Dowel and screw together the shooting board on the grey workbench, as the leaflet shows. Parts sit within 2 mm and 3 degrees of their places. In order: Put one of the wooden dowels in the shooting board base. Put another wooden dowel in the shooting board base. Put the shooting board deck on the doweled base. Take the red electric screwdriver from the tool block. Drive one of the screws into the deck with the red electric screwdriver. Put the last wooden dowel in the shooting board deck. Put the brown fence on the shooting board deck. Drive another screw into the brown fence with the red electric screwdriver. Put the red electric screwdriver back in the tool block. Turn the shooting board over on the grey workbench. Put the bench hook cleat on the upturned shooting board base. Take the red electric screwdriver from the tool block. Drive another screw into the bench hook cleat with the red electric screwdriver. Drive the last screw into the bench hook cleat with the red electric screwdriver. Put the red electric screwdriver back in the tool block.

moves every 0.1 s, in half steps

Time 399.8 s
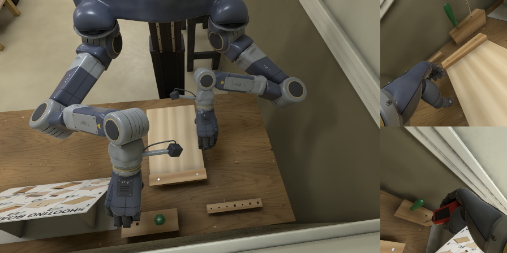C562 R468636262490599492497492400031t492522620i521563624m505571626r488579622l472565610e408621319 L514672330500600500487500599064t515493624i521414625m505414625r488414622l473412609e588635358

R468514443497512503500e498502501
R481526461498506501500e498510501
R492532478497504500500e500518503
R498528488e501516502
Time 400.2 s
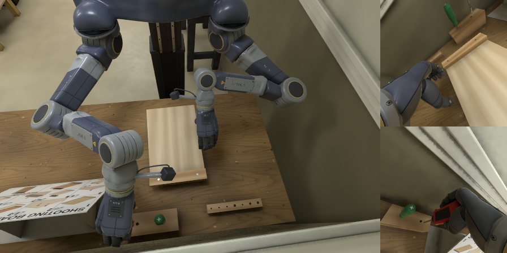C562 R464641254489599492493491401031t492522620i521563624m505571626r488579622l472565610e407623319 L514672330500600500487500599064t515493624i521414625m505414625r488414622l473412609e588635358

R502516499
hold
hold
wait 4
R503498503
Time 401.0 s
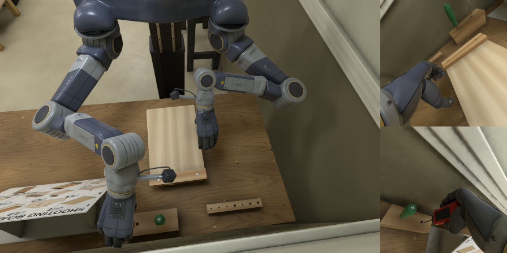C562 R464644254490599491492491401031t492522620i521563624m505571626r488579622l472565610e407624319 L514672330500600500487500599064t515493624i521414625m505414625r488414622l473412609e588635358

hold
R500496503
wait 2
R500498503
R500502503500502497500
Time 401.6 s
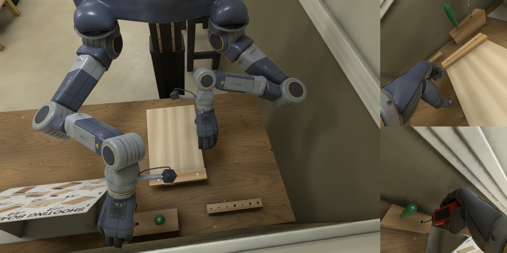C562 R465644254490599491492491401031t492522620i521563624m505571626r488579622l472565610e407624319 L514672330500600500487500599064t515493624i521414625m505414625r488414622l473412609e588635358

R501504502500506497500t516542486m500483494
R498504501499506496500
R498504501
R498506501
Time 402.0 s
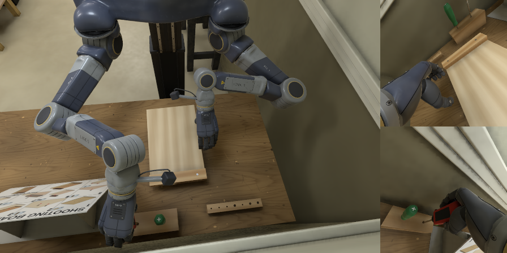C562 R465645253492599492489491401030t492521620i521563624m505571626r488579622l472565610e407626320 L514672330500600500487500599064t515493624i521414625m505414625r488414622l473412609e588635358

R498510504
R498514504
R500510503
hold
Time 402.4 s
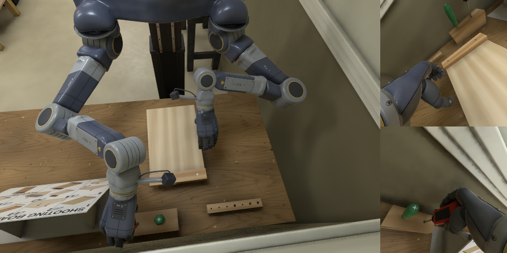C562 R465648253492599491489490401030t492521620i521563624m505571625r488579622l472565610e407628320 L514672330500600500487500599064t515493624i521414625m505414625r488414622l473412609e588635358

hold
hold
R503500503
R503498503
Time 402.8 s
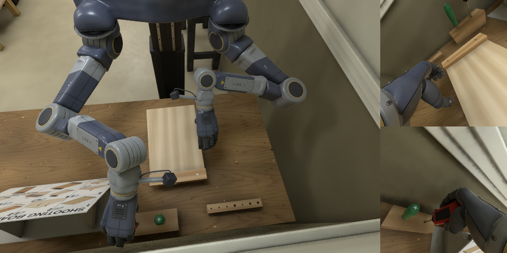C562 R465648253492599491489490401030t491521620i521563624m505571625r488579622l472565610e407627320 L514672330500600500487500599064t515493624i521414625m505414625r488414622l473412609e588635358

R503502503
R503508503
R501514504
R500522503
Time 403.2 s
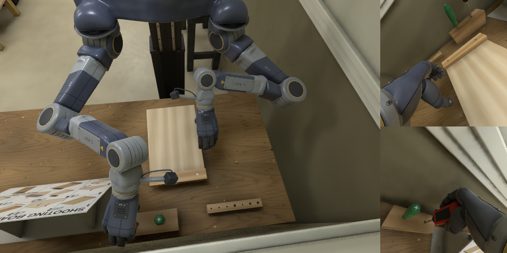C562 R466648254492599490489489401030t490522619i521562624m505571625r488579622l472565610e407628320 L514672331500600500487500599064t515493624i521414625m505414625r488414622l473412609e588635358

hold
R498510501502502499500t519543486r501494499
hold
R499492506
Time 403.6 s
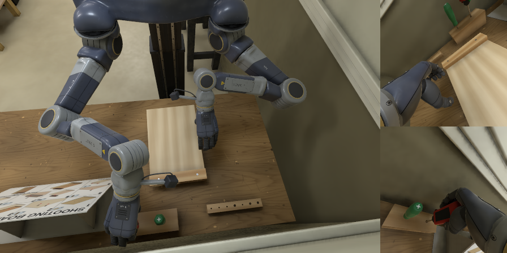C562 R465652253492599492488491401030t491521620i521562624m505571625r489579622l472565610e407630320 L514672330500600500487500599064t515493624i521414625m505414625r488414622l473412609e588635358

R498496504
R500512503
R500528503
R498534504e495514507
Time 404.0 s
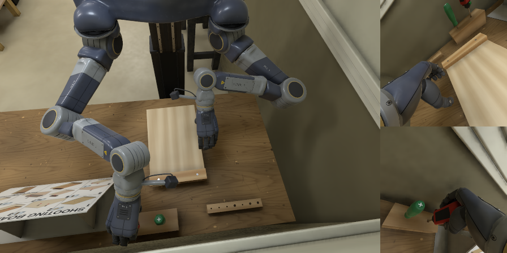C562 R465655254492599491488490401030t491521620i521562624m505571625r489579622l472565610e407632321 L514672330500600500487500599064t515493624i521414625m505414625r488414622l473412609e588635358

R498532504e495512507
R499526506e498512504
R499522506
R501510504
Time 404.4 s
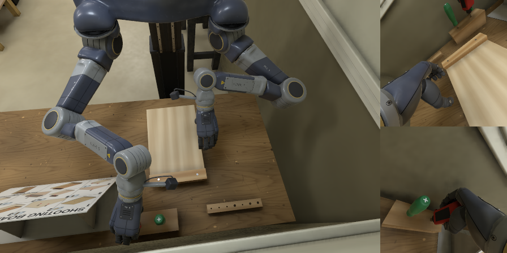C562 R465662254492599491488490401030t491521620i521562624m506571625r489579622l472565610e406635322 L514672330500600500487500599064t515493624i521414625m505414625r488414622l473412609e588635358

hold
hold
R500496503500500500500
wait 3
R498500501t517538490i499483493m499486495r500495500
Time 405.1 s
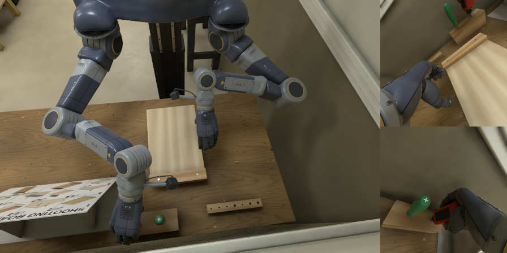C562 R465662254492599491488490401030t491521620i521562624m506571625r489579622l472565610e406635322 L514672330500600500487500599064t515493624i521414625m505414625r488414622l473412609e588635358

Rt507517498i500493497m500494498r500498500
Rt500499500i500501500m500501500r500501500
R500500503t500498500i500502500m500502500r500502500l500502500
Rt500497499i500503500m500503500r500503500l500504500
